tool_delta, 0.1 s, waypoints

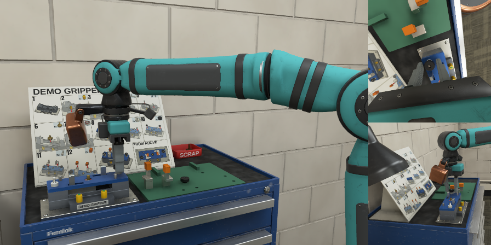R -166 251 769, 0 100 0, 34 0 -94, 33. Camera 323, 0 18 98, 100 -1 0

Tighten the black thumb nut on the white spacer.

R501499500500499480500
